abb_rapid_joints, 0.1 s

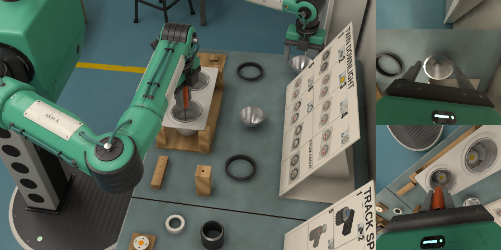R joints 91 28 -84 113 92 -96 -71, 490 -58 946, 0 -1 -100, 41 91 -1, 25. L joints 82 20 -78 42 -102 90 -79, 806 251 853, 0 0 -100, 98 -17 0, 87. Torso joints 557. Base. Camera 738 -957 1868, -18 65 -74, 98 19 -6
T_ROB_R: MoveAbsJ [90.5,28.2,-84.5,112.9,92.3,-95.5,-71.0], vmax, fine, tool0;
T_ROB_R: g_MoveTo 24.7;
T_ROB_L: MoveAbsJ [81.9,19.7,-78.3,41.7,-101.9,90.1,-78.7], vmax, fine, tool0;
T_ROB_L: g_MoveTo 86.5;
Set_torso [556.8];
Set_base [0.0,0.0,0.0];

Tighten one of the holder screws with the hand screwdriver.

T_ROB_R: MoveAbsJ [90.3,28.5,-84.5,113.0,92.1,-95.2,-71.1], vmax, fine, tool0;
T_ROB_R: g_MoveTo 0.0;
T_ROB_L: MoveAbsJ [81.9,19.7,-78.3,41.7,-101.9,90.1,-78.8], vmax, fine, tool0;
Set_base [0.0,0.1,0.0];
